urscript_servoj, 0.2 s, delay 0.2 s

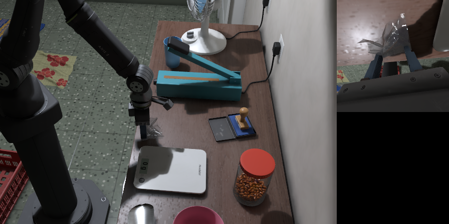R joints -36 36 104 0 40 163, 388 272 833, 0 0 -100, 81 -59 0, 54. Camera 1104 -221 1759, -55 46 -70, 64 77 0
servoj([-0.6370, 0.6201, 1.8130, 0.0007, 0.7055, 2.8410])
rq_move(130)

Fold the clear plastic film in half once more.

servoj([-0.6424, 0.6217, 1.8139, 0.0008, 0.7028, 2.8464])
rq_move(108)
